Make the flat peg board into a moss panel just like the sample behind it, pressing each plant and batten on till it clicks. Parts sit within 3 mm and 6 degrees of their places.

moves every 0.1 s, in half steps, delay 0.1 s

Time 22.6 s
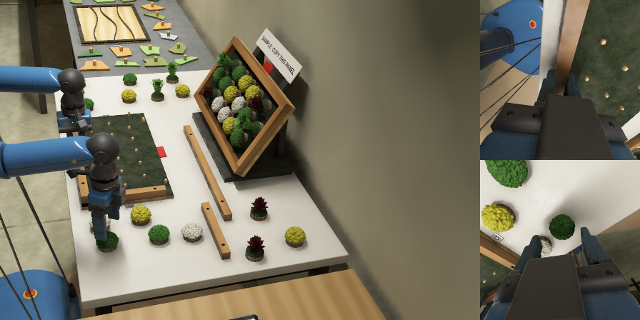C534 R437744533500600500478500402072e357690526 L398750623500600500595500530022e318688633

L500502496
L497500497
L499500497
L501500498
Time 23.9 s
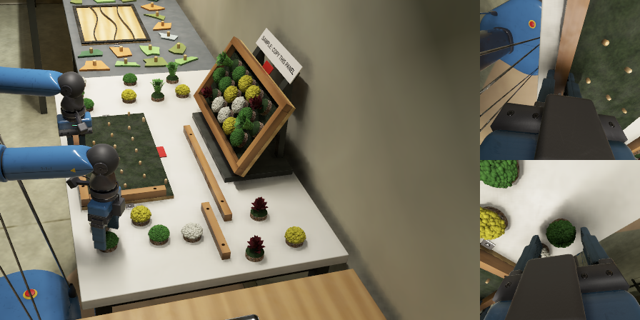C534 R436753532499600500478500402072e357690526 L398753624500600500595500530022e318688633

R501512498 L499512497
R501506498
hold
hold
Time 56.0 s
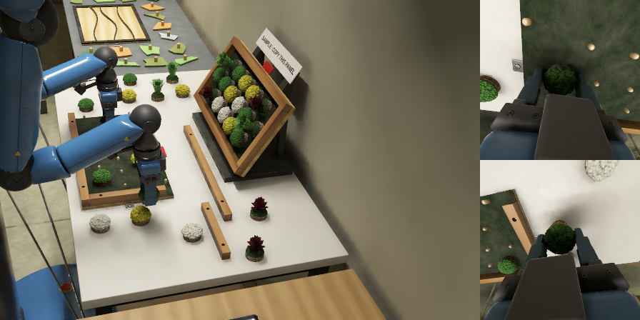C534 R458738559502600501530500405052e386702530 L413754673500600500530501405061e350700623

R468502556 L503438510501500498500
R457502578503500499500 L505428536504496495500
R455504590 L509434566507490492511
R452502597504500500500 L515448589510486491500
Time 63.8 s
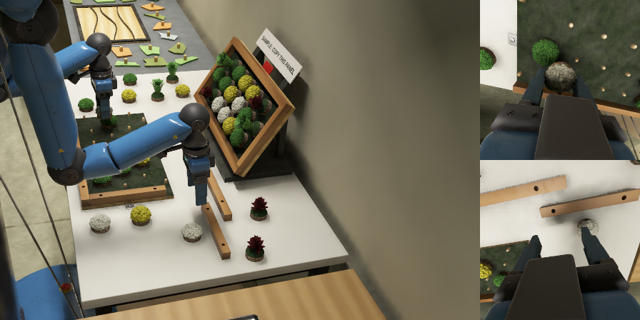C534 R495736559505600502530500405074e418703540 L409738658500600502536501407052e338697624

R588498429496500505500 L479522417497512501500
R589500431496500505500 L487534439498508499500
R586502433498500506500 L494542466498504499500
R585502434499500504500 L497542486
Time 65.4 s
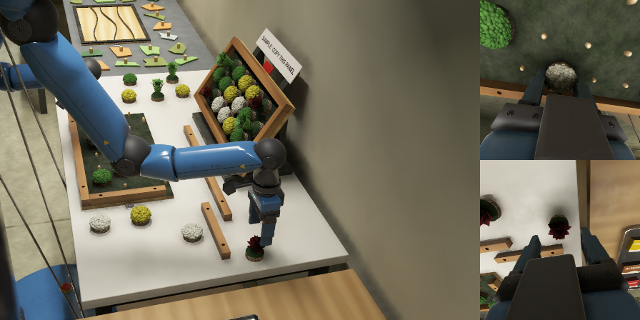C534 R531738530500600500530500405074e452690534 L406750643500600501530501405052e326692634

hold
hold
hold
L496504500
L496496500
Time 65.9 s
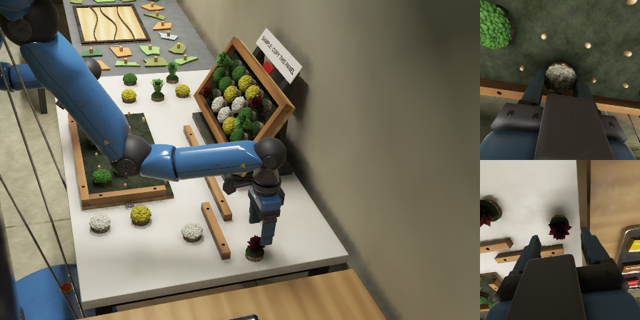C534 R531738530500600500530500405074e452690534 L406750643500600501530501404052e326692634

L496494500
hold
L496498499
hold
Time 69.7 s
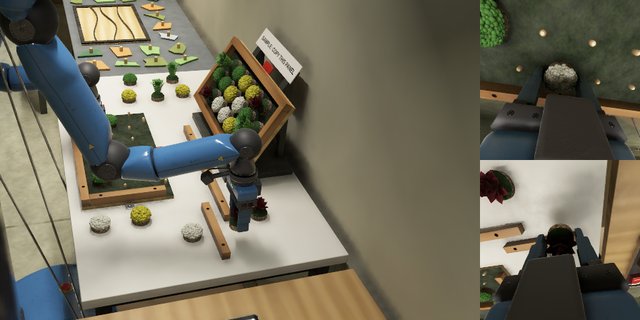C534 R515738542500600500530499405052e437697538 L405754643500600500530500405061e325692634

hold
R500500500
hold
R494500504 L499494502
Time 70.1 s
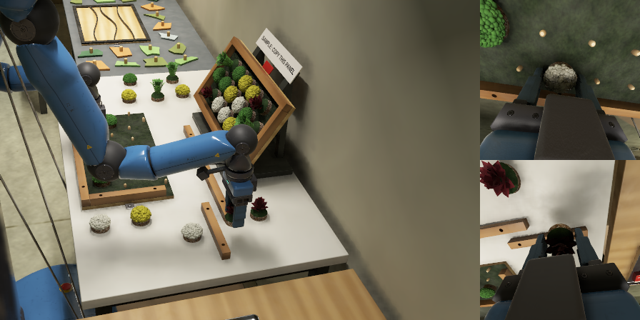C534 R515738543500600500530500405052e438697538 L405754643500600500530500405061e325692634

R477498521 L504472506
R456496543 L509448514500500500513
R436496561501500498500 L520436538
R422498573501500498500 L529436563
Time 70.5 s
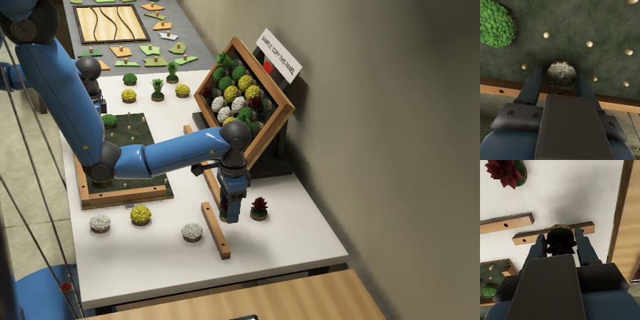C534 R508738549500600500530500405052e429700540 L406746646500600500530500404062e329693630

R424498576501500496500 L537450581501500496500
R428498575503500497500 L544468590505500493500
R426500574 L547484595507500494500
R424502576503500499500 L544494596507500494500
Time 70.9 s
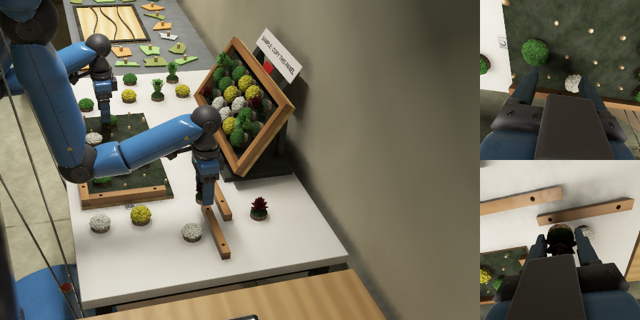C534 R491737566503600501530500405052e416703541 L415736663503600502530501405074e348700626

R422502573 L543498598506500496500
R423502571504500500500 L543500600505500498500
R423500571504500501500 L543502600504500500500
R422496573 L543504598
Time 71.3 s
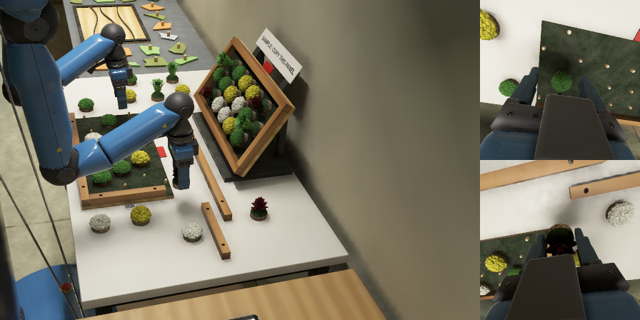C534 R474737581504600502530501405052e407704539 L424736685506600505530503405074e365704635

R424498574 L546504602502500501500
R424506574503500503500 L548502604501500503500
R430518569502500505500 L546500602499500504500
R441530559498500506500 L546498597496500505500
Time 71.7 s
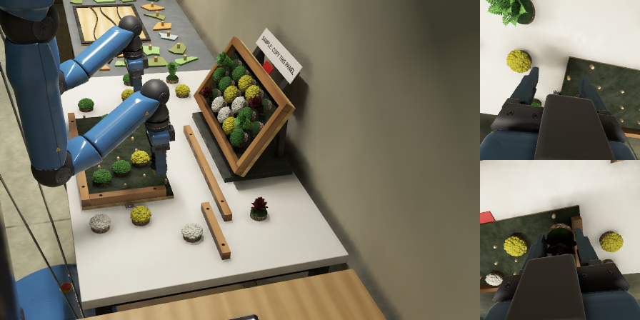C534 R458738597503600503530502405052e405704539 L434737707504600505530503405074e381703651

R460540536496500505500 L547496593495500507500
R482546514 L545496588495500507500
R494538504499500502500 L535496569
R499526502499500502500 L524494544499500502500
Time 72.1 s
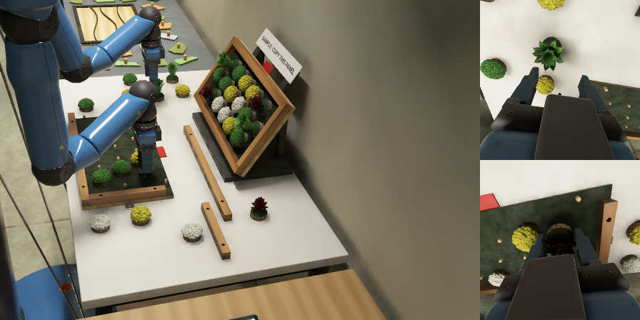C534 R450747604500600500530500405052e405704539 L444736727500600500529500404074e395696669

R500516500 L512496520
R498512499
R500510500
R500514500
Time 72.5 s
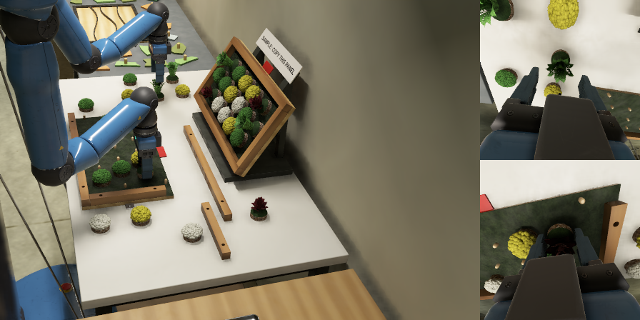C534 R450749604500600500530500405052e405704539 L446735731499600500529500404074e397694671

hold
hold
hold
hold
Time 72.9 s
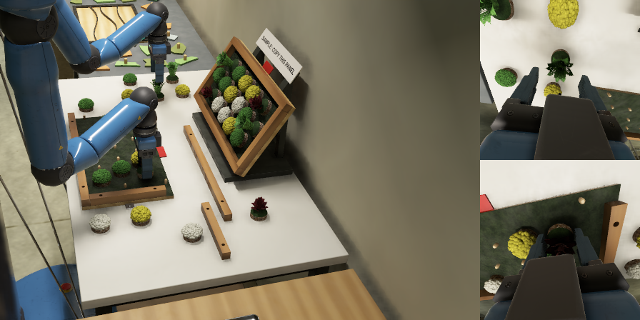C534 R450749604500600500530500405052e405704539 L446736731499600500529500404074e397694671

L503500503
hold
hold
hold
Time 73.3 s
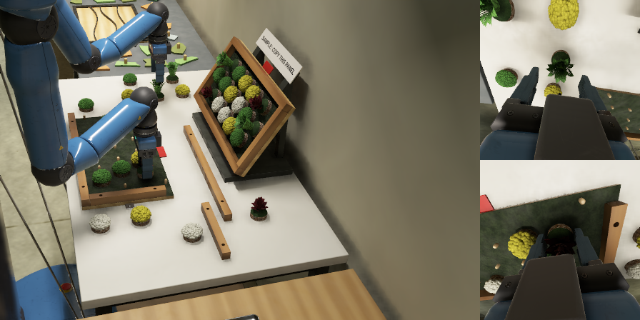C534 R451749604500600500530500405052e405704540 L446736731499600500529500404074e397694671

R498504499
R498498499
R498496499
R498496499
hold
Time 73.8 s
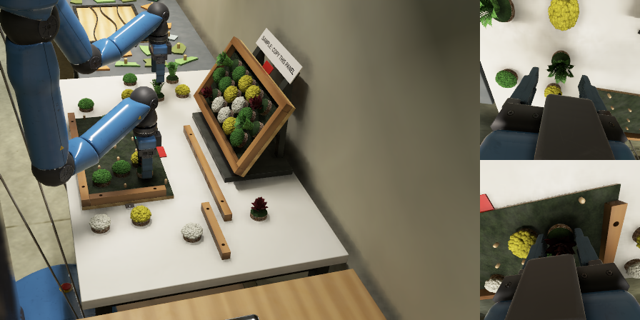C534 R450749604500600500530500405052e405704539 L447736732499600500529500404074e397694672

R499498497
R499498497
hold
R500504500
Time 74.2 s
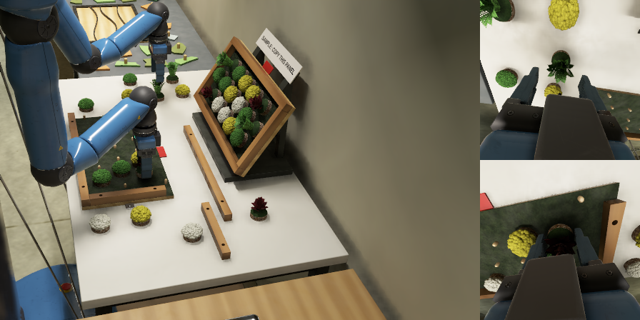C534 R450749604500600500530500405052e405704539 L447736731499600500529500404074e397694671

R501510498
R499510497
R498506499
R498504499
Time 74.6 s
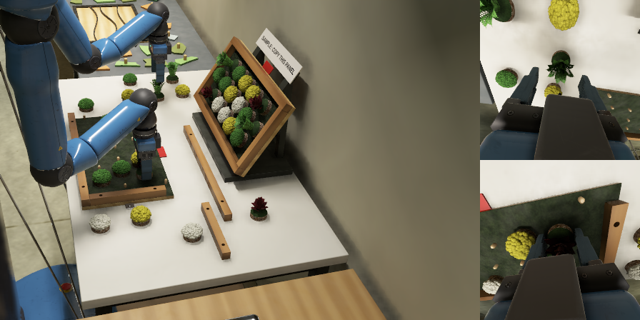C534 R450751604500600500530500405052e405704539 L447736731499600500529500404074e397694671

R498504499
hold
hold
hold
L501528498
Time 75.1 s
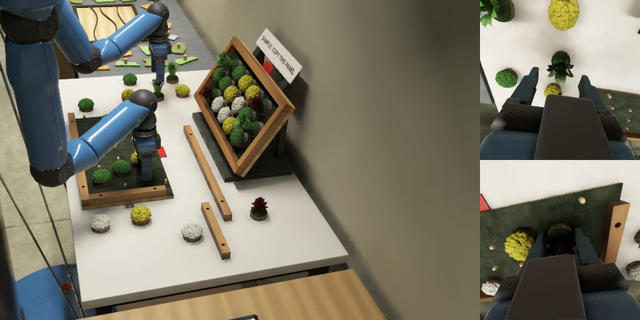C534 R450751604500600500530500405052e404704538 L447736731499600500529500404074e397694671

L501556498
R500504500 L501568498
R500508500 L502566501
R500508500 L500556500
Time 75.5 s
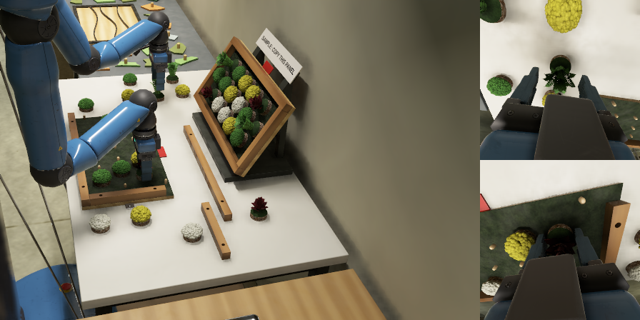C534 R450752604500600500530500405052e405704539 L447748731499600500529500404074e396695670

R501508498 L498540499501500498488
R499510497 L496524499
R499512497 L498516499
L500508500
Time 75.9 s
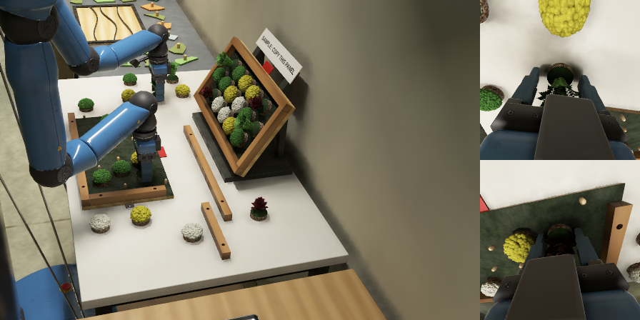C534 R450752604500600501530501405052e404704538 L446755731500600500529500404062e395695670

hold
L502498501500500500478
hold
hold
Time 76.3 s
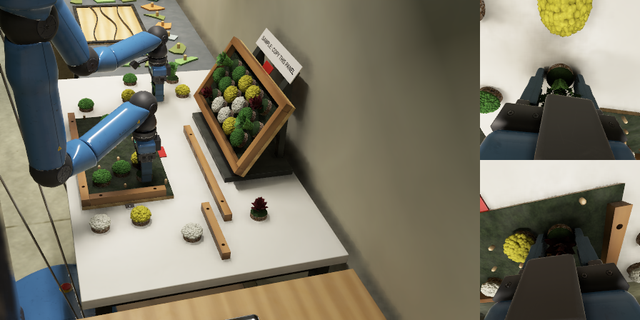C534 R450752604500600501530501405052e404704538 L446756731500600500529500404053e395695670

hold
hold
L500500500
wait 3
R499508497497500501515 L502472501
R500506500497500501510 L501440496
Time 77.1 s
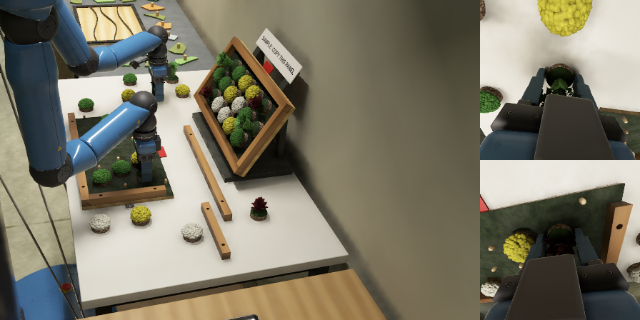C534 R450752604499600500530501405052e404704538 L446754731500600500529500404053e395695670

R500504500 L499424476
L497422452500500500500
R500498500501500498500 L500434434503500497500
L500454429507500494500
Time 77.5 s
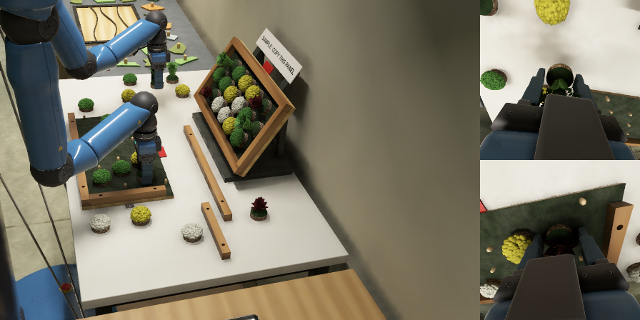C534 R450753604500600500530500405062e404704538 L446738722501600502529502404053e393698664

L498476454
R500500500
L501502498
hold
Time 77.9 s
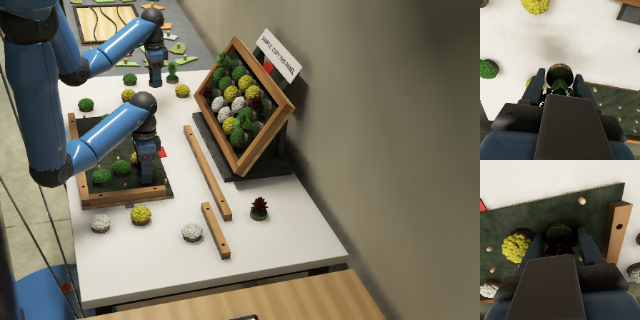C534 R450753604500600500530500405062e404704538 L446734716503600504529503404053e391699660

hold
hold
hold
hold
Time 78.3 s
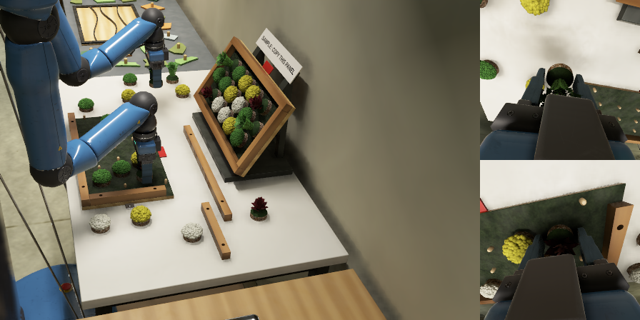C534 R450753604500600500530500405062e404704538 L446735716503600504529503404053e391699660

hold
R500500500 L498500499
hold
hold
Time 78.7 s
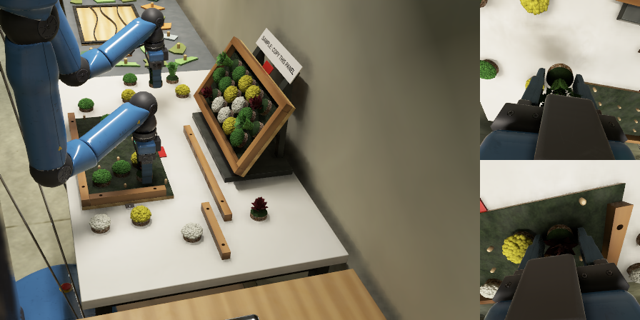C534 R450753604500600500530500405062e404704538 L446735716503600504529503404053e390700660

hold
R499468497 L497488473504500495500
R503436497503500497500 L496480443507500492500
R521422495509500493500 L498486416505500491500
R541424488512500492512 L498494399502500494500
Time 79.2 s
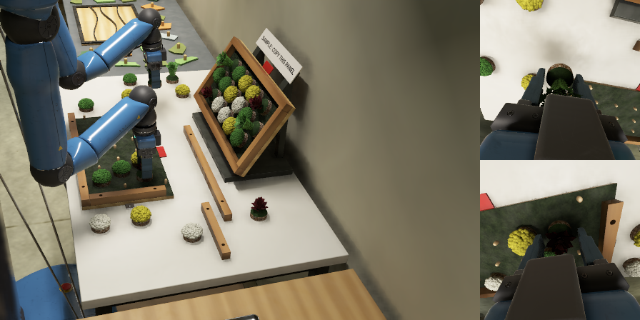C534 R451744603502600502530501405062e405704539 L446732708507599508530505405053e385702652

R566442478509500493500 L496498393501500496500
R587464469503500493500 L494500393500500496500
R598482463 L495502391498500495500
R601496460496500499500 L498502390495500496500
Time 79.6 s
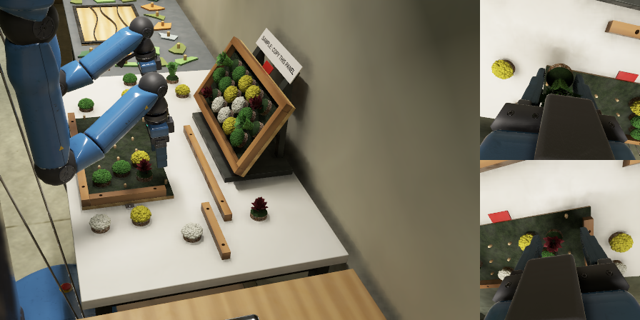C534 R467732598507599508530505405074e410704543 L445732684511599509530505405053e373704641

R598502457494500500500 L498502388494500498500
R596502456493500502500 L497502385494500498500
R598502457495500502500 L497502387493500497500
R600502457494500504500 L496500389493500497500
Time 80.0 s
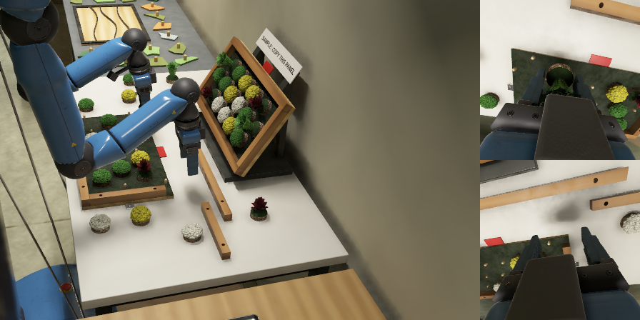C534 R488732588506600504530502405074e423701548 L444732660513599507530502405053e363704638

R599502459493502506500 L495500386492502499500
R599502459495502507500 L493502384489502500500
R599502461496500505500 L493504386489500500500
R599502461497500503500 L493504390491500501500
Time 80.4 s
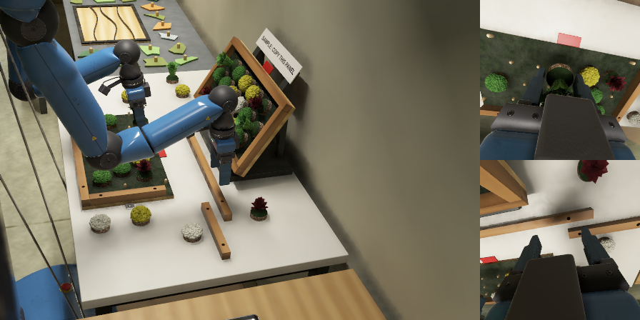C534 R510733579500600501529501404074e440695550 L443732635514599501530497405053e360703641

R600504464 L491504389491502501500
R595510466 L490506387492502503500
R568522475 L495510386493500506500
R539530487 L498516390495500507500
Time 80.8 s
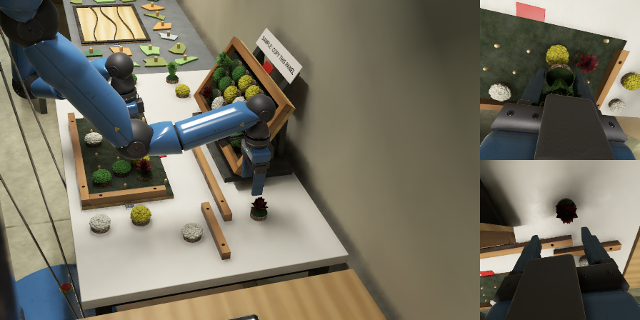C534 R531735571499600500529500404074e456686550 L441733611513599497529493405053e366704642

R517522496 L493532401499500513500
R504508500 L489548417502500516500
L492554448506500513500
L496552477505500510500
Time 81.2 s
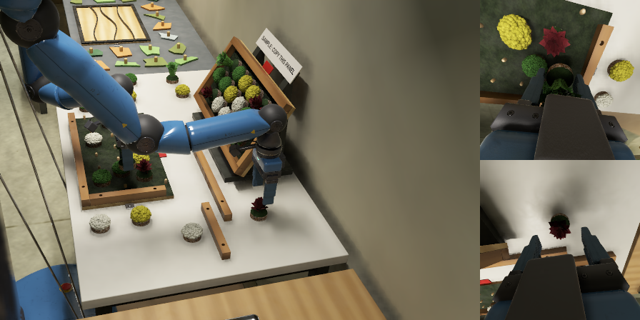C534 R534738570500600500529500404074e457685550 L439741591504600498530497405053e374704637

L498544493
L500532500501500503500
L500520500
L500512500
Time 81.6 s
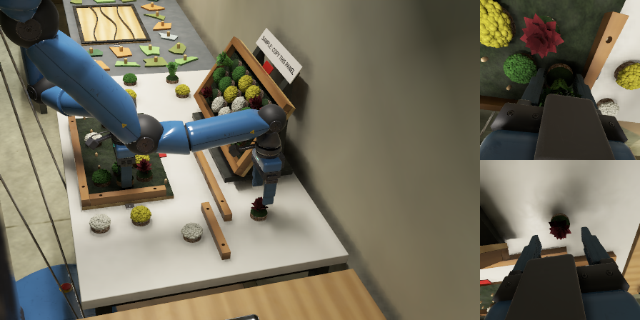C534 R534739571500600500529500404074e457685550 L439750590499600500530500405053e375704637

L498508499
L498506499
L498504499
hold
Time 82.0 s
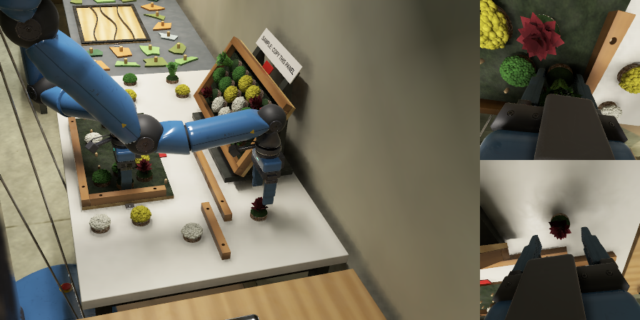C534 R534739570500600500529500404074e457685550 L439752590500600500530500405053e374704637

hold
hold
R496522499
R494548498
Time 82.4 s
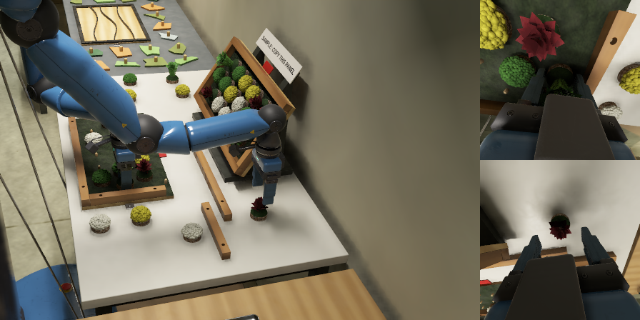C534 R534740570500600500529500404074e457685550 L439752590500600500530500405053e374704637

R494560498 L498504499
R496558499 L498508499
R496546499 L498510499
R498530499500500500488 L500510500
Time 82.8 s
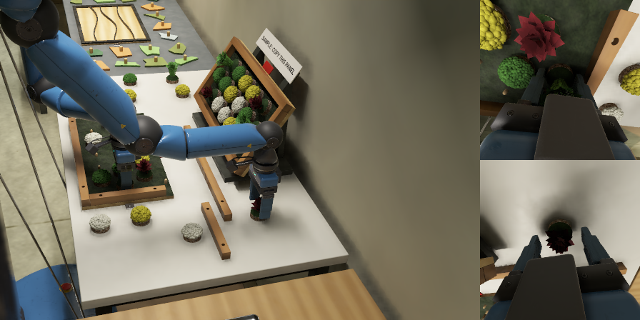C534 R533753570499600500529500404074e456686550 L439753590500600500530500405053e374704637

R500516500 L498510499
R500510500 L498512499
hold
hold
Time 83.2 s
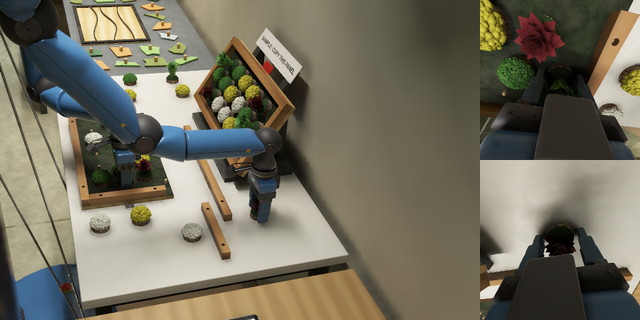C534 R533755570499600500529500404062e457685550 L439753590500600500530500405053e374704637

R500500500500500500478
hold
hold
hold
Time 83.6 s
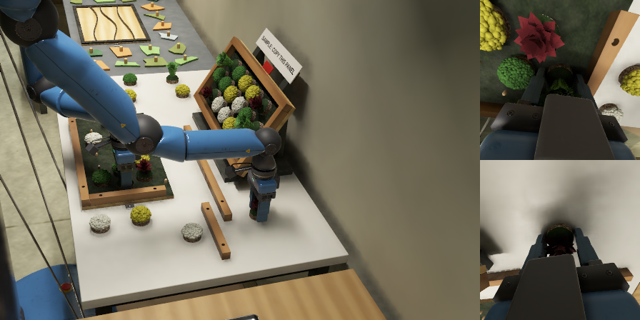C534 R533755570499600500529500404052e457685550 L439753590500600500530500405053e374704637

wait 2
L498510499499500502514
R501494498 L498508499499500502509
R499468497
R491440501 L498504499500500500500
R468428511
